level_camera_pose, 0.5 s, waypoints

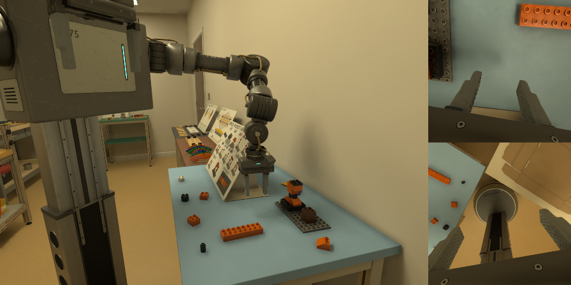R -182 -48 410, 0 100 0, -54 0 -84, 110. L 132 349 727, 1 100 -1, -99 1 -11, 52. Camera 439, -1 23 97, 100 3 0
R454488352500600500446500416110 L533587432501600499401501489052

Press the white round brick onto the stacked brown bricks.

R454488353500600500446500416110 L502588456493599487410500544052
